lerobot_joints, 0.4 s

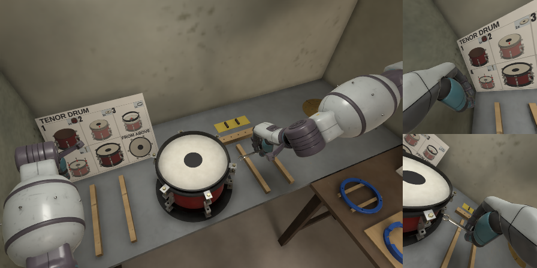R joints 100 67 -116 134 30 -81 102, 533 -306 202, 5 -10 -99, 92 -38 9, 5, tips 21 45 153, 29 70 155, 6 70 154. L joints 72 23 -50 50 38 -60 25, 974 261 183, 0 0 -100, -100 -8 0, 6, tips 21 -45 154, 30 -71 155, 6 -72 154. Torso joints 562. Base. Camera 323 218 877, 47 -47 -75, -71 -70 0
{"right_j1.pos": 99.9, "right_j2.pos": 66.7, "right_j3.pos": -116.5, "right_j4.pos": 133.7, "right_j5.pos": 30.0, "right_j6.pos": -81.1, "right_j7.pos": 101.6, "right_grip.pos": 4, "right_thumb_x.pos": 21.4, "right_thumb_y.pos": 45.0, "right_thumb_z.pos": 153.1, "right_index_x.pos": 29.4, "right_index_y.pos": 70.3, "right_index_z.pos": 154.7, "right_middle_x.pos": 5.9, "right_middle_y.pos": 70.2, "right_middle_z.pos": 154.2, "left_j1.pos": 71.9, "left_j2.pos": 22.9, "left_j3.pos": -49.8, "left_j4.pos": 50.0, "left_j5.pos": 38.3, "left_j6.pos": -59.9, "left_j7.pos": 24.8, "left_grip.pos": 5, "left_thumb_x.pos": 21.2, "left_thumb_y.pos": -44.6, "left_thumb_z.pos": 153.6, "left_index_x.pos": 29.8, "left_index_y.pos": -71.3, "left_index_z.pos": 154.5, "left_middle_x.pos": 5.9, "left_middle_y.pos": -71.6, "left_middle_z.pos": 154.2, "t1.pos": 561.6, "forward.pos": 0.0, "left.pos": 0.0, "turn_left.pos": 0.0}

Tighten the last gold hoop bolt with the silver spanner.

{"right_j1.pos": 99.4, "right_j2.pos": 63.9, "right_j3.pos": -116.1, "right_j4.pos": 133.7, "right_j5.pos": 30.4, "right_j6.pos": -82.9, "right_j7.pos": 103.5, "right_grip.pos": 0, "right_thumb_x.pos": 22.2, "right_thumb_y.pos": 52.9, "right_thumb_z.pos": 150.8, "right_index_x.pos": 29.4, "right_index_y.pos": 64.3, "right_index_z.pos": 152.7, "right_middle_x.pos": 5.8, "right_middle_y.pos": 67.5, "right_middle_z.pos": 153.2, "left_j1.pos": 72.0, "left_j2.pos": 23.1, "left_j3.pos": -49.8, "left_j4.pos": 50.3, "left_j5.pos": 38.3, "left_j6.pos": -60.0, "left_j7.pos": 25.0, "left_grip.pos": 6, "left_thumb_x.pos": 21.0, "left_thumb_y.pos": -44.0, "left_thumb_z.pos": 153.6, "left_index_x.pos": 29.8, "left_index_y.pos": -70.8, "left_index_z.pos": 154.8, "left_middle_x.pos": 5.9, "left_middle_y.pos": -71.7, "left_middle_z.pos": 154.3, "t1.pos": 560.7, "forward.pos": 0.0, "left.pos": 0.0, "turn_left.pos": 0.0}
